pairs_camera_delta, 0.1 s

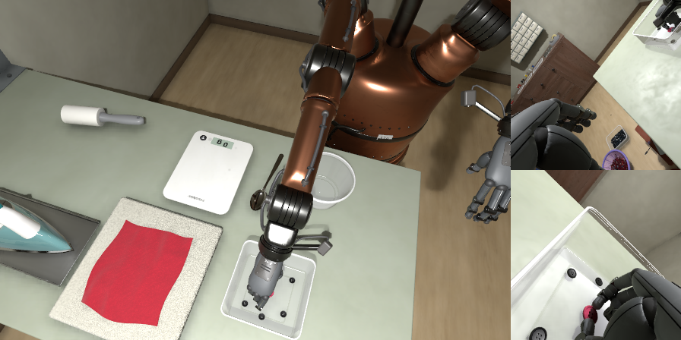R 26 257 681, 4 60 80, -50 71 -50, 7, tips 15 24 90, 15 52 92, 5 36 61, -9 34 54. L 393 39 592, -1 54 84, 31 -80 52, 81, tips 13 10 103, 18 -89 104, 3 -89 105, -11 -90 102. Camera 1463, 1 -54 -84

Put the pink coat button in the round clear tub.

R: position x=+0 y=+1 z=+1 grip=-7 thumb thumb_x=+0 thumb_y=+3 thumb_z=-1 index index_x=+1 index_y=-5 index_z=-2 middle middle_x=+0 middle_y=+0 middle_z=-4 ring ring_x=+0 ring_y=+0 ring_z=-2 | L: position x=+0 y=+0 z=+0
